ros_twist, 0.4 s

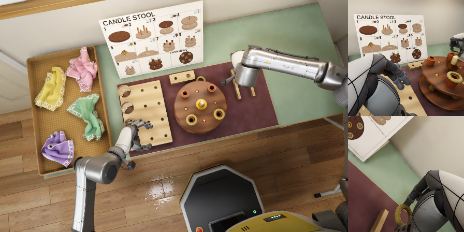R 721 -182 93, -5 -28 -96, 99 -15 -1, 24, tips 14 21 134, 16 74 136, 7 48 70, -11 46 61. L 529 283 192, -13 -60 -79, -98 20 0, 55, tips 13 -15 134, 26 -86 135, 7 -86 136, -11 -43 71. Base. Camera 423 217 1087, 17 -6 -98, -30 -95 0

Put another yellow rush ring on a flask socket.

right_twist: {linear: {x: 0.004, y: 0.042, z: 0.145}, angular: {x: -0.01, y: 0.00, z: 0.06}}
right_gripper: {position: 0.009}
right_thumb: {thumb_x: 0.000, thumb_y: 0.000, thumb_z: 0.002}
right_index: {index_x: 0.000, index_y: 0.000, index_z: 0.000}
right_middle: {middle_x: 0.000, middle_y: 0.000, middle_z: 0.000}
right_ring: {ring_x: 0.000, ring_y: 0.000, ring_z: 0.000}
left_twist: {linear: {x: 0.000, y: 0.000, z: 0.000}, angular: {x: 0.00, y: 0.00, z: 0.00}}
left_gripper: {position: 0.055}
left_thumb: {thumb_x: 0.000, thumb_y: 0.000, thumb_z: 0.000}
left_index: {index_x: 0.000, index_y: 0.000, index_z: 0.000}
left_middle: {middle_x: 0.000, middle_y: 0.000, middle_z: 0.000}
left_ring: {ring_x: 0.000, ring_y: 0.000, ring_z: 0.000}
cmd_vel: {linear: {x: 0.000, y: 0.000}, angular: {z: 0.000}}
